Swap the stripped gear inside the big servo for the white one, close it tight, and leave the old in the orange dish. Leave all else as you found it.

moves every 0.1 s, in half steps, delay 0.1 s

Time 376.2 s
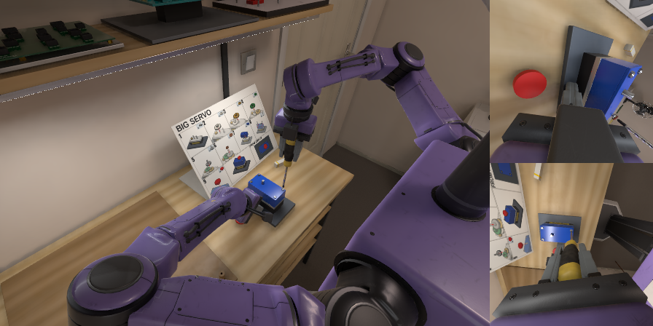C543 R532609374500600500597500475030e605562415 L513663369542577547552437558000e461581275

R500500500500338500500e475572520
R500500500499338499500
R499502501500338500500e472574512
R499502501500340500500
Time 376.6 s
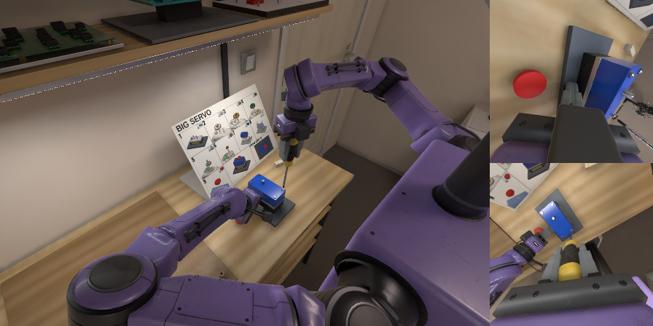C543 R532609374500600500582500558030e601573418 L513663369542577547552437557000e461581275

R497500500500340500500e469574504
R497500500500340500500e479556502
R499500501500340500500e484536499
R499502501500340500500e494518500
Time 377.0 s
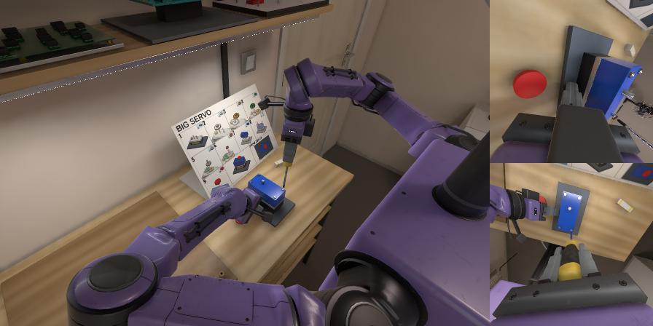C543 R532609374500600500510500599030e597582418 L513663369542577547552437557000e461581275

R499500501500340500500e497510500
R500500500499340499500
R500500500499348499500
R499500501499388499500
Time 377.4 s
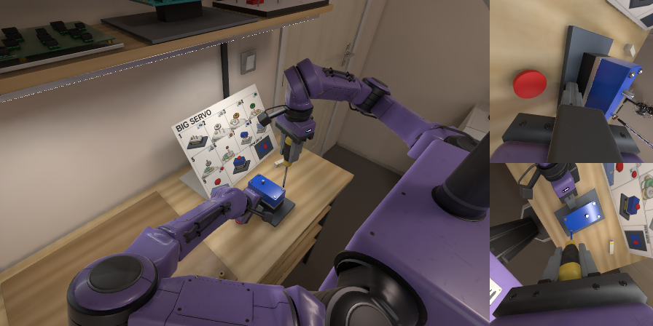C543 R532609374500600500432500573030e596585418 L513663369542577547552437557000e461581275

R499502501500434500500
hold
R499500501500490500500
hold
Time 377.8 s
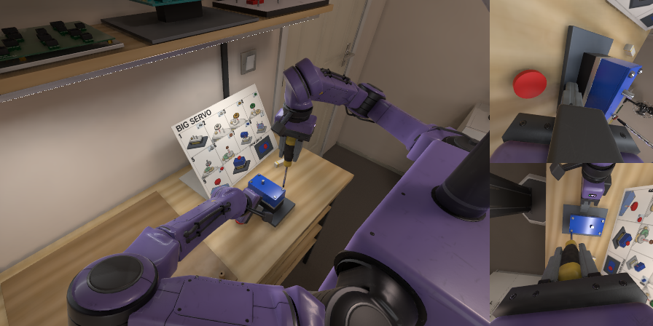C543 R532609374500600500409500542030e595588418 L513663369542577547552437557000e461581275

hold
hold
R500512500
R500520500500508500500
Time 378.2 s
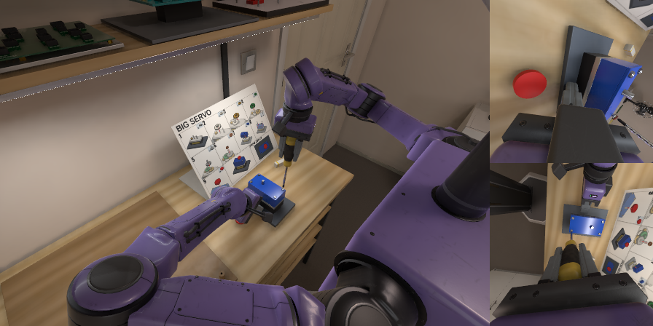C543 R532609374500600500409500541030e595588418 L513663369542577547552437557000e461581275

R500522500500546500500
R500514503500594500500
R500508503500632500500
R500506503500652500500e527436504
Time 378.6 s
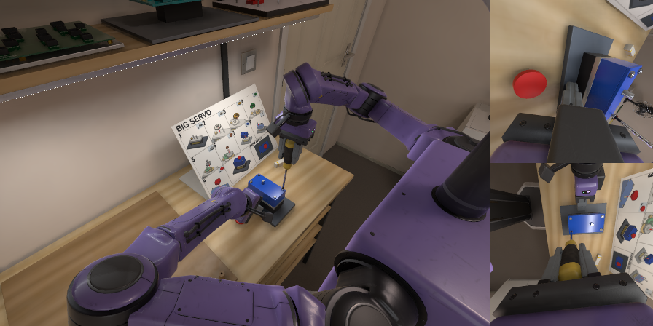C543 R532611374499600500430499571030e597586419 L513663369542577547552437557000e461581275

R499506504500658497500
R499506504500660497500e524430495
R500506503500662497500
R500506503499662499500e522430488
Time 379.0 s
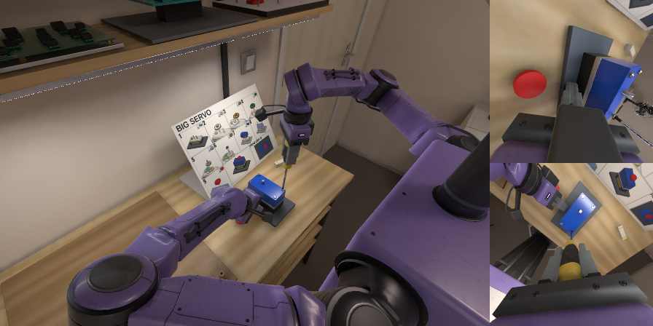C543 R532611374499600500506500600030e601575418 L513663369542577547552437557000e461581275

R500506503499662499500
R500506503499662499500e522432483
R500506503499662499500
R501506501499664499500e518436476
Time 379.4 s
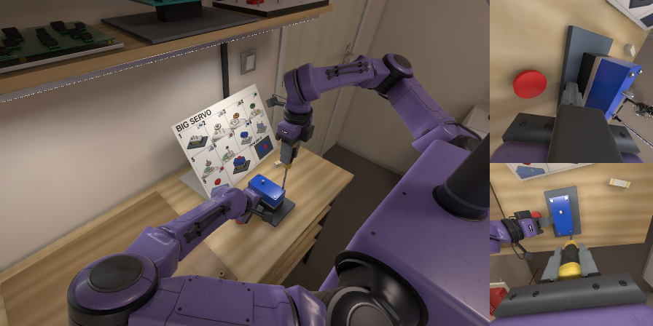C543 R532611375499600500579500561030e605564416 L513663369542577547552437557000e461581275

R501506501499664499500
R500506500499662499500
R500506500499662499500e513434463
R500506500499662499500
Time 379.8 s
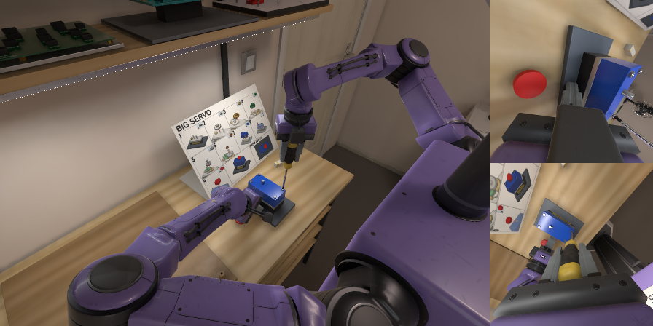C543 R532611374499600501598501480030e608553411 L513663369542577547552437557000e461581275

R499506501499664499500
R499506501499664499500e512436450
R499506501499662499500
R500506500499662499500
